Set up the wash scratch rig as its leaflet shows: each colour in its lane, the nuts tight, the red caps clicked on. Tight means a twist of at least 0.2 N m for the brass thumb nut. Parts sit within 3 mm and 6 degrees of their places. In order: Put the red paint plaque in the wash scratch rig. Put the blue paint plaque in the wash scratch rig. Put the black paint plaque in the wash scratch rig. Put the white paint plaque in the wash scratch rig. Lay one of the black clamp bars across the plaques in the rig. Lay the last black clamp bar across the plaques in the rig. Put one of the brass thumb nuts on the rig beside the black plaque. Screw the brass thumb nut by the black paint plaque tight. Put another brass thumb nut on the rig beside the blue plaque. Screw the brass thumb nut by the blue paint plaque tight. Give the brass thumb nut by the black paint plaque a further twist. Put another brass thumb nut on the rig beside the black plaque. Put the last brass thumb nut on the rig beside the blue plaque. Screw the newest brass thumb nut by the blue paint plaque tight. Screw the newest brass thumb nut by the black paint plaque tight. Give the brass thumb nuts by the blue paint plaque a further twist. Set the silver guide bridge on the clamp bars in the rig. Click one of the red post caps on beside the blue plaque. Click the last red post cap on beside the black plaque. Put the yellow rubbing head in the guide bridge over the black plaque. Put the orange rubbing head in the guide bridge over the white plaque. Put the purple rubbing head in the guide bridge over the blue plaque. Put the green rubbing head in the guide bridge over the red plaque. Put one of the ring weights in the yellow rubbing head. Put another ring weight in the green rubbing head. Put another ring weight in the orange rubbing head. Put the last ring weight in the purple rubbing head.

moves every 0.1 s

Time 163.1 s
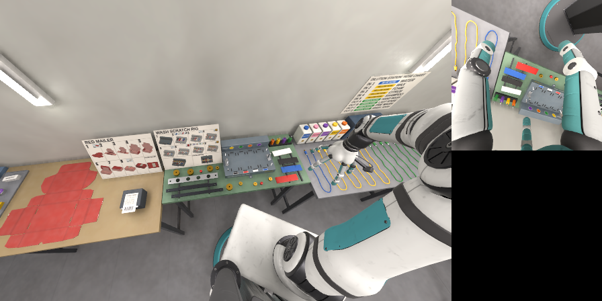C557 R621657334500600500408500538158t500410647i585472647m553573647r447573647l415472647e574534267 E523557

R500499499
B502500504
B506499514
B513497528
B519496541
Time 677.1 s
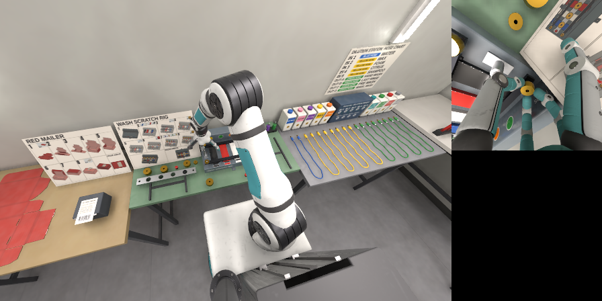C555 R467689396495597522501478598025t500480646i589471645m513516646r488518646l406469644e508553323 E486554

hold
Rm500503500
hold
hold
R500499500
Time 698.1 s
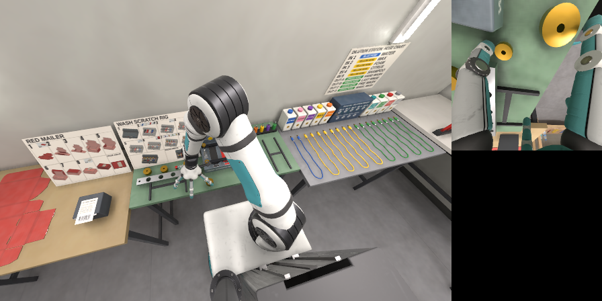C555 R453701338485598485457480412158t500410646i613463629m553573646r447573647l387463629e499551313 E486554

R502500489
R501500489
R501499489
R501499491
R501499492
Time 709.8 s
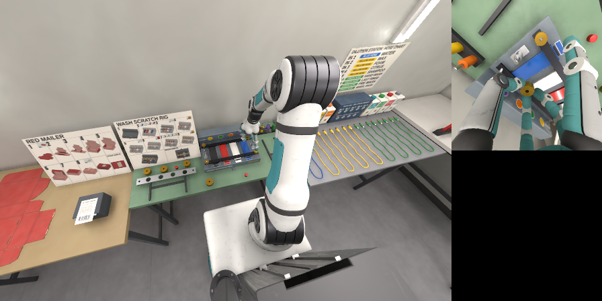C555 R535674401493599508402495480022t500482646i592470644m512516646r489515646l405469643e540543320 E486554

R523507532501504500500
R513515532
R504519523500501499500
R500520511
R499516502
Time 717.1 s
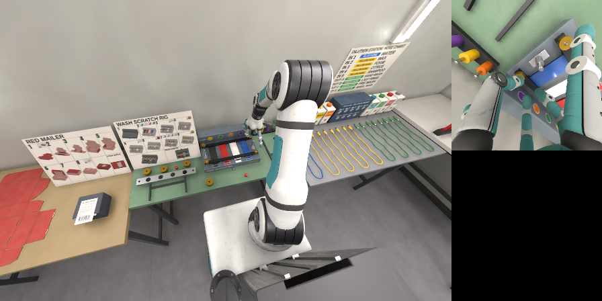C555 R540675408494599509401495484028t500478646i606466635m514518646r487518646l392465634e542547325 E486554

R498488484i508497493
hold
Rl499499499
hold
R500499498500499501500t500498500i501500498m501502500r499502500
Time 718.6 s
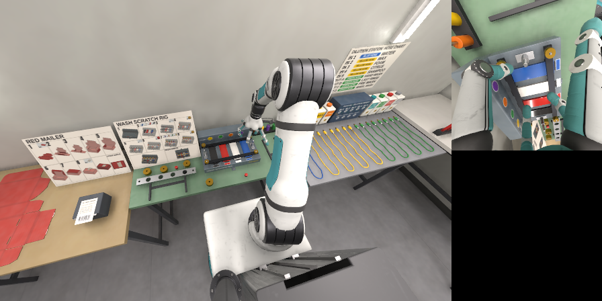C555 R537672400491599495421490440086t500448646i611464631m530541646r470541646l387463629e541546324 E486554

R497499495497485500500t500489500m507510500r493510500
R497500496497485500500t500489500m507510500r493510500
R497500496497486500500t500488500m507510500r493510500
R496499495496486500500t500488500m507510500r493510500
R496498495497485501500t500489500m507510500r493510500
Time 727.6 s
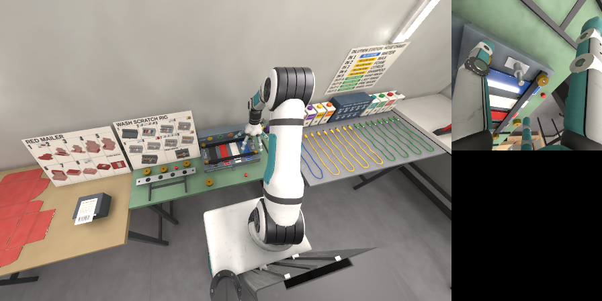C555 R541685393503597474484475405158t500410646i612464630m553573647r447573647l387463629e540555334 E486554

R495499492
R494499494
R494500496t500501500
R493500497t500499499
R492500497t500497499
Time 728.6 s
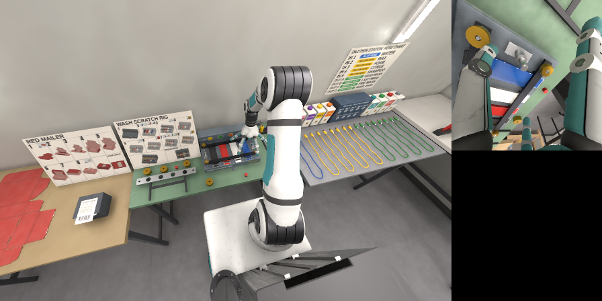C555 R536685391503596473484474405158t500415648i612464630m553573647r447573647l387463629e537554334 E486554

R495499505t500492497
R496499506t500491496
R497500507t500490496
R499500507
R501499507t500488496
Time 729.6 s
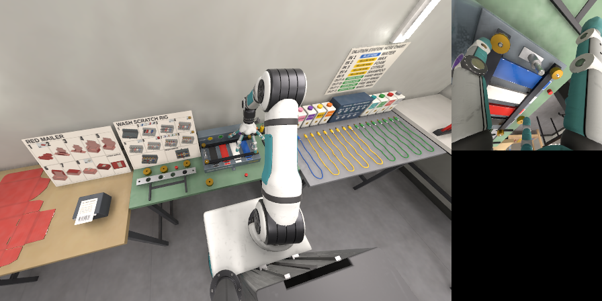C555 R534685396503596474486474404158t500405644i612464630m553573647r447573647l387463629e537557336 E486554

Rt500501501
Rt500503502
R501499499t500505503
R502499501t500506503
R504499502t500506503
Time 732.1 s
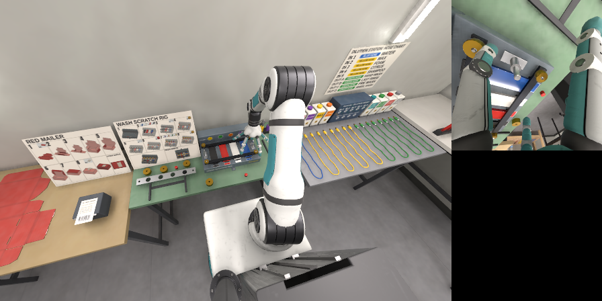C555 R540685391503597474483475405158t500415649i612464630m553573647r447573647l387463629e539554334 E486554

R492500497t500499499
R492500498t500497499
R493499499t500495498
R494499500t500494498
R494499502t500493498
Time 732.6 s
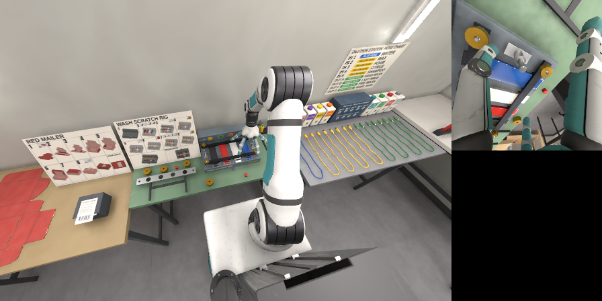C555 R536685390503596474484474405158t500415648i612464630m553573647r447573647l387463629e538554333 E486554

R494499503t500493497
R495500504t500492497
R496500505t500491496
R497499506
R498499507t500490496
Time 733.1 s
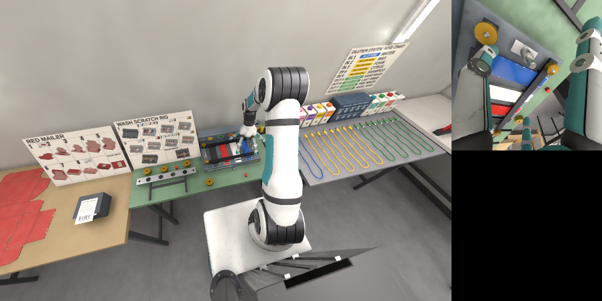C555 R534686392503596473485474405158t500416648i612464630m553573647r447573647l387463629e537555335 E486554

R499499508
R500498508t500489496
R502498507
R504498506t500493497
hold
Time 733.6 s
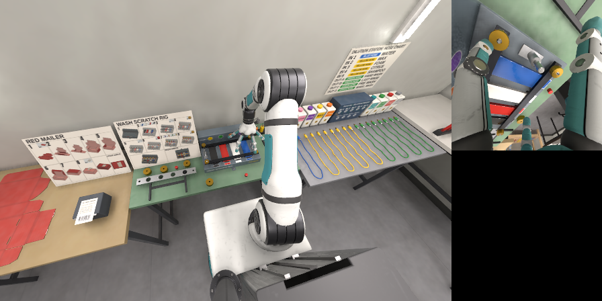C555 R533685395503596474486474404158t500407645i612464630m553573647r447573647l387463629e536557336 E486554

Rt500498499
Rt500500501
Rt500501501
R502499500t500502501
R503499502t500503501
R505499503
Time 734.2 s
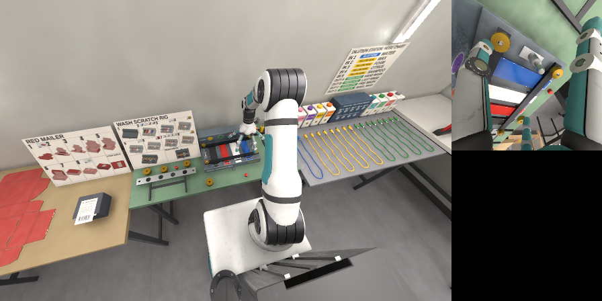C555 R534685396503596474486474404158t500408646i612464630m553573647r447573647l387463629e537557336 E486554

R507500503
R508500503
R508500502t500501501
R508500501t500502501
R508500500
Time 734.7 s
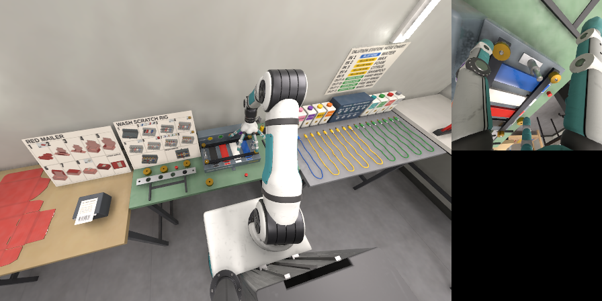C555 R536685398503597474486475404158t500408646i612464630m553573647r447573647l387463629e538558337 E486554

R508500499t500504501
R507500497
R507500495
R507500494t500504502
R506500494t500505502
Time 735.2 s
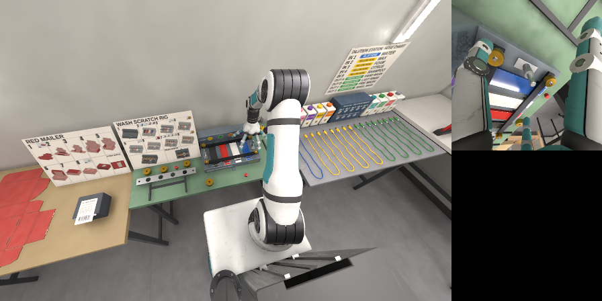C555 R539686397503597474486475404158t500407645i612464630m553573647r447573647l387463629e539557337 E486554

R505500493t500506503
R504500493t500507503
R502500492t500508503
R501499491t500508503
R499499491t500509503
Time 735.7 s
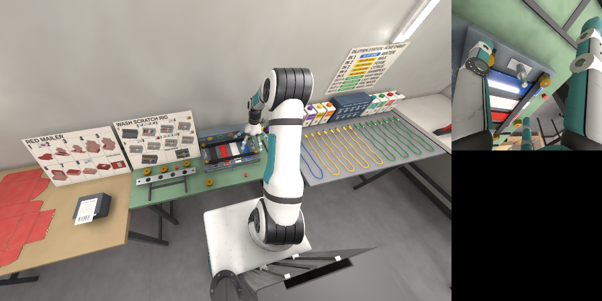C555 R541686395503597475484475404158t500407646i612464630m553573647r447573647l387463629e540556335 E486554

R498499492
R496499492
R494499493t500507503
R494500494
R493500495t500503501
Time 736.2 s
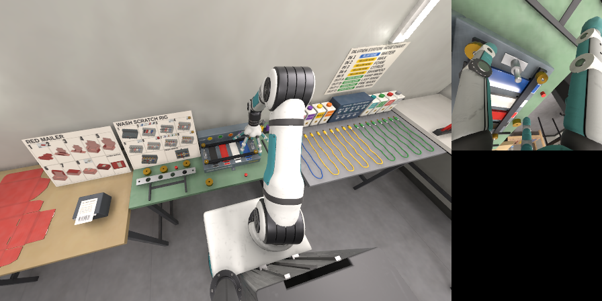C555 R540686392503597474483475405158t500414648i612464630m553573647r447573647l387463629e539555334 E486554

R492500496t500501500
R492500497t500498499
R493500498t500495499
R493499500t500494498
R494499501t500494498
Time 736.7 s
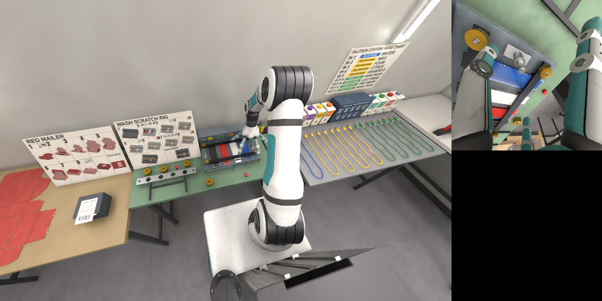C555 R537686391503597474484475405158t500416649i612464630m553573647r447573647l387463629e538554334 E486554

R494499502t500494497
R495498504t500493497
R495498505t500492497
R496499507t500491497
R497499507t500490496
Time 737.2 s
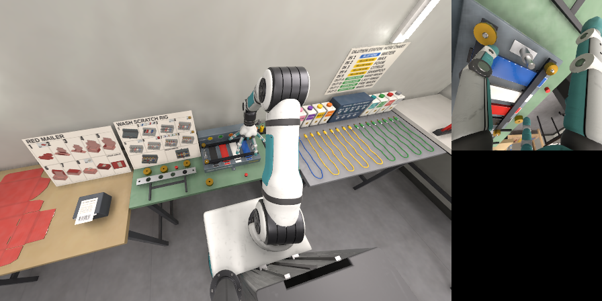C555 R534685392503596473485474405158t500417649i612464630m553573647r447573647l387463629e537555335 E486554

R499499507
R501499507t500489496
R503499507t500489496
R504499507
hold
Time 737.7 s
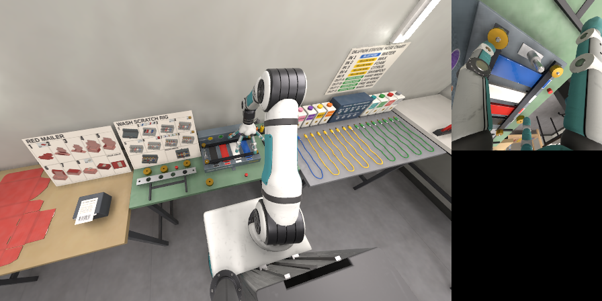C555 R533686395503596473486474404158t500409646i612464630m553573647r447573647l387463629e537557336 E486554

R503499501
hold
Rt500499499
R501498500
R497495502
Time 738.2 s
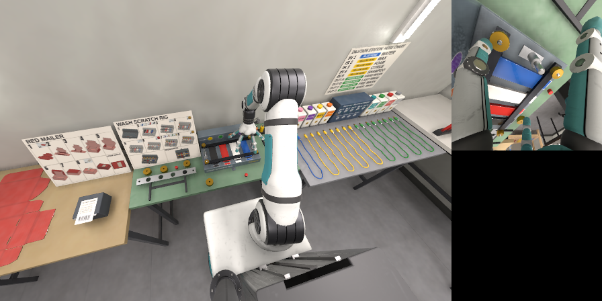C555 R533686395503596474486474404158t500407645i612464630m553573647r447573647l387463629e536557336 E486554

R491489502t500501500
R486480498t500502502
R481474493t500503502
R471481489500497501500t500503502
R461491488501495503500
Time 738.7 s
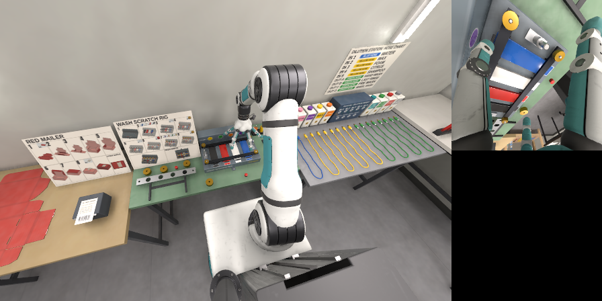C555 R524677394503597474487475404158t500409646i612464630m553573647r447573647l387463629e532552331 E486554

R458498489501494504500
R458500489501494504500
R456499490501494504500
R455499489501494504500
R456500488501494504500
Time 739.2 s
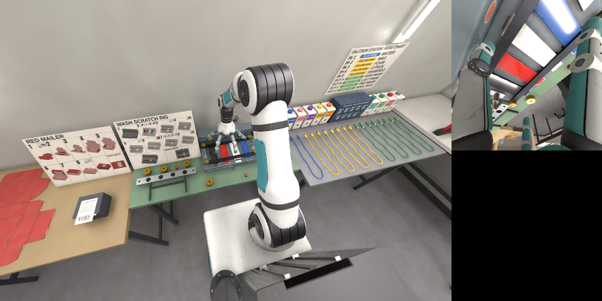C555 R500676388499597476500476403158t500410647i612464630m553573647r447573647l387463629e523551327 E486554

R457501487501494503500
R458500486501494503500
R458499487500494504500
R460502489500494504500
R463508492501495503500
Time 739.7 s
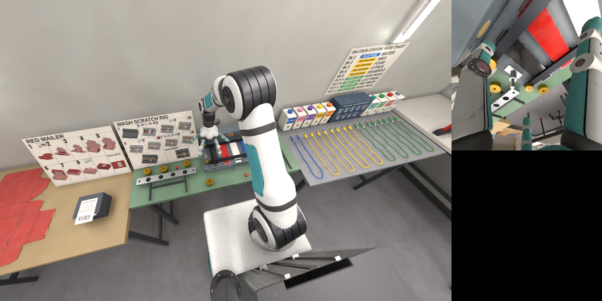C555 R476677381497597477513478403158t500410647i612464630m553573647r447573647l387463629e514552325 E486554

R472514496
R482517499500499502500
R489515500
R493510500
R497504499
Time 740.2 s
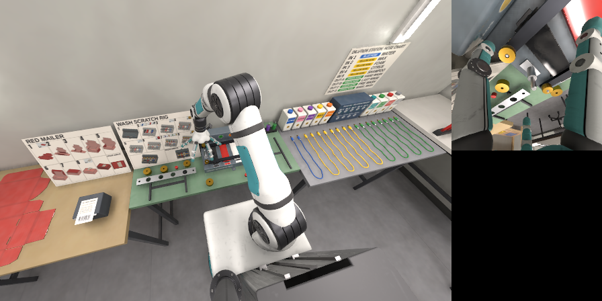C555 R466685381496597477516478404158t500410647i612464630m553573647r447573647l387463629e508557328 E486554

hold
hold
hold
hold
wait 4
R503500498
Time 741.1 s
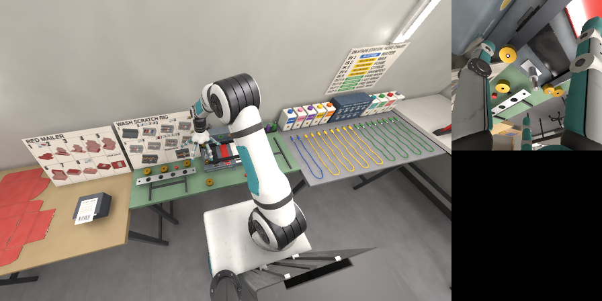C555 R465685380495597477516478404158t500410647i612464630m553573647r447573647l387463629e508557328 E486554

R505501496501500499500
R506501496
R506500496
R507499498
R507499499t500501500
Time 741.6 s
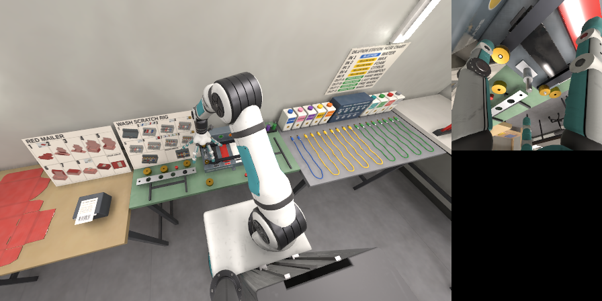C555 R468686379496598478516479403158t500408646i612464630m553573647r447573647l387463629e509556327 E486554

R508499499
R508499498t500503501
R508499498t500504501
R507499497
R506500495t500505502
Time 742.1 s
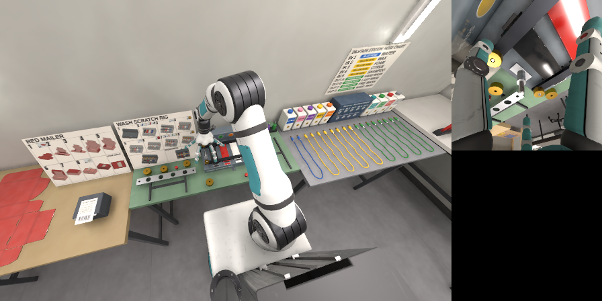C555 R471686379496598479515479403158t500407645i612464630m553573647r447573647l387463629e510555327 E486554

R505500493t500506502
R505500492
R504500492t500508503
R503499492t500509504
R502499492t500510504
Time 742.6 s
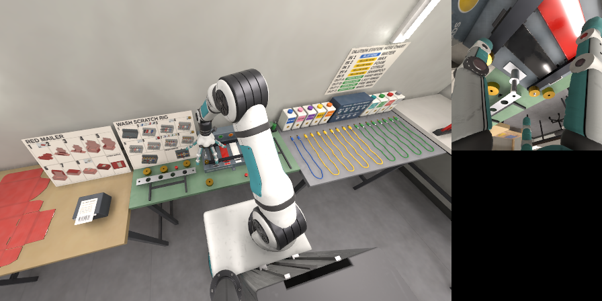C555 R473686376496598479514480403158t500406645i612464630m553573647r447573647l387463629e511554325 E486554

R501499491t500511504
R498500492
R496500493t500507502
R495499494t500504501
R495499495t500501500
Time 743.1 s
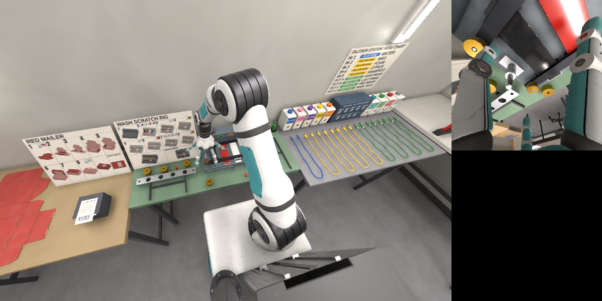C555 R472686373496598478514479403158t500418649i612464630m553573647r447573647l387463629e511553324 E486554

R495499496t500498500
R496499496t500495499
R496499497t500494499
R495499499t500494498
R493499500t500493498
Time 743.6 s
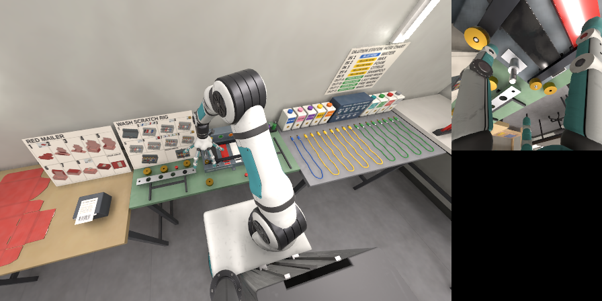C555 R469686371496598478515479403158t500415649i612464630m553573647r447573647l387463629e509553324 E486554

R493499501t500493497
R494499502t500492496
R496499504t500491496
R496499505t500490496
R497499505t500488496
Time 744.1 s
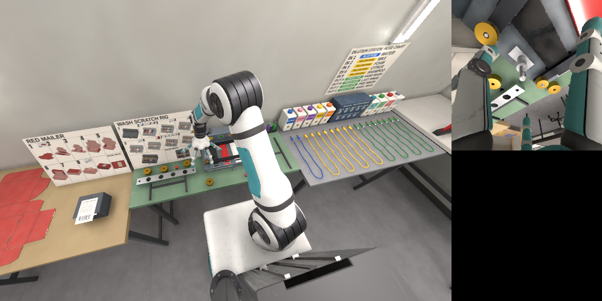C555 R466687372496597478516479404158t500415648i612464630m553573647r447573647l387463629e508554325 E486554

R498499506t500488495
R500499507t500488495
R501499508t500489495
R503499508
R504499507
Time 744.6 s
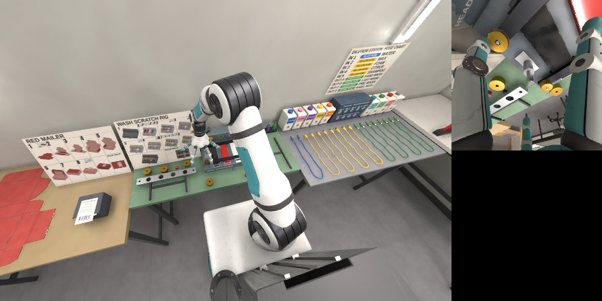C555 R466687375496597478517479404158t500403644i612464630m553573647r447573647l387463629e508556326 E486554

hold
R502499501t500501500
Rt500503502
R501499499t500505502
Rt500506503
Rt500507503
R502499500t500507503
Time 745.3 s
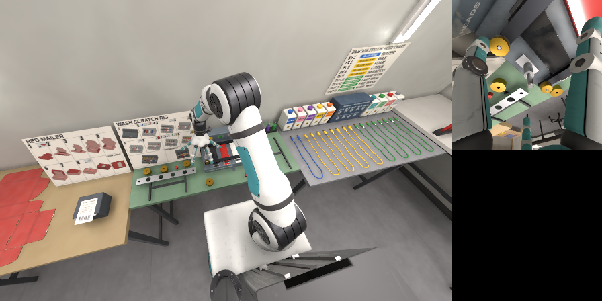C555 R466687376496598478516479403158t500404644i612464630m553573647r447573647l387463629e508556326 E486554

R503499502t500508503
R504499503t500508503
R505499502t500507503
R507499502t500506503
R508499502t500506502
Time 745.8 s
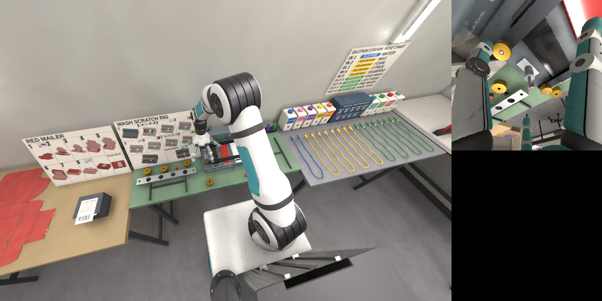C555 R467686378496598479516480404158t500409646i612464630m553573647r447573647l387463629e508556327 E486554

R508499501t500506502
R508500499
R509500498
R509499497t500507503
R508499496
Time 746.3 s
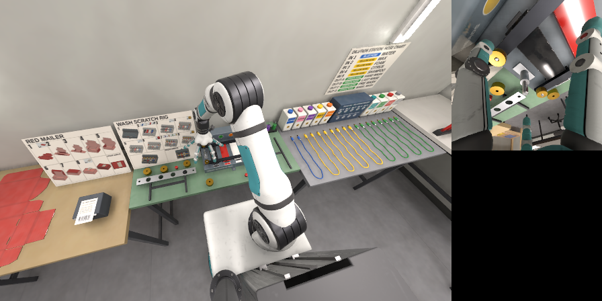C555 R470686379496598479516480403158t500408646i612464630m553573647r447573647l387463629e510556327 E486554

R508499495t500508503
R507499494t500509503
R506499493t500510503
R505499492
R503499491t500510503
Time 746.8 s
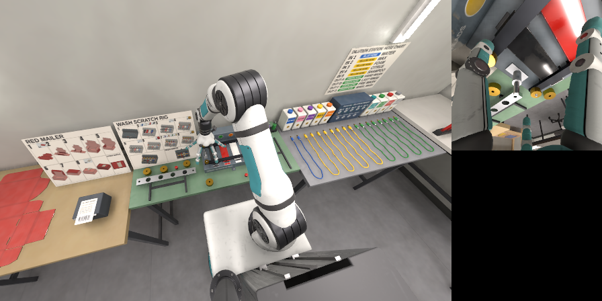C555 R473686377496598479515480403158t500408646i612464630m553573647r447573647l387463629e511554326 E486554

R501499491t500510503
R499499491t500509503
R498499492
R497499493
R496499493t500502501
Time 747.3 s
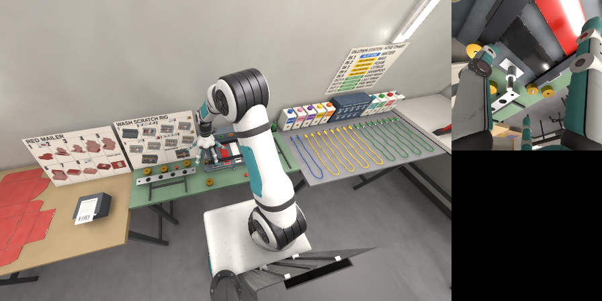C555 R473686374496598479513479403158t500417649i612464630m553573647r447573647l387463629e511553324 E486554

R496500494t500499500
R496500495t500497499
R496499496t500495499
R496498497t500495498
R495499498t500494498
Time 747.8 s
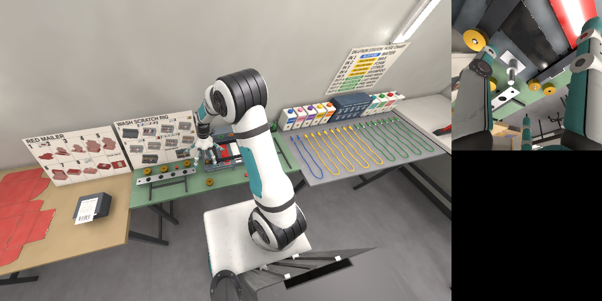C555 R471686371496598478515479403158t500415649i612464630m553573647r447573647l387463629e510552324 E486554

R494499499t500494497
R494499501t500493497
R494499503
R495499504
R496499505t500492497
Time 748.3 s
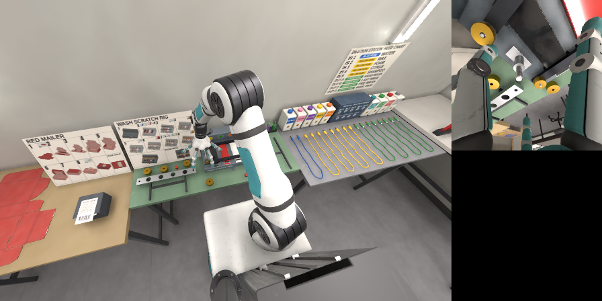C555 R467686372496597478515479403158t500415648i612464630m553573647r447573647l387463629e508554324 E486554

R497499506
R498499506
R500499507t500491497
R501499508
R502499508
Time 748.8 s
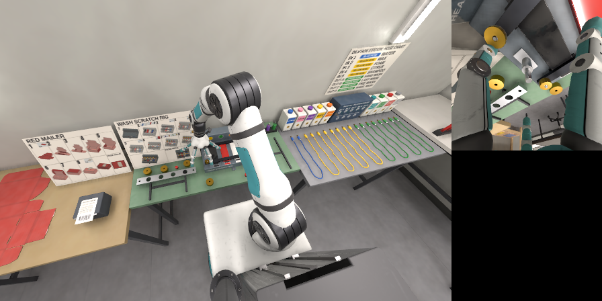C555 R465686374496597478516479404158t500413648i612464630m553573647r447573647l387463629e508555326 E486554

R503500506
hold
R504499500
hold
Rt500500499
